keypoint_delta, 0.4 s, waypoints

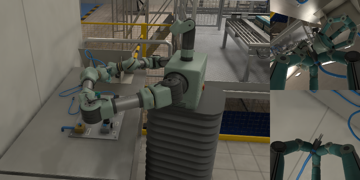R -249 679 1558, -96 28 8, -8 1 -100, 7, tips 0 -14 133, 4 8 131, -8 8 131. L -158 638 1438, 33 36 88, -94 4 33, 8, tips 0 14 131, 3 -8 130, -9 -8 130. Base. Camera 912, 0 46 89, 100 0 0

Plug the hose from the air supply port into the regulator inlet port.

R491527510498483509496480496t500521484i481483477m520485479 L508496525500475509508472506t500482488i483517477m520515478 B500500500
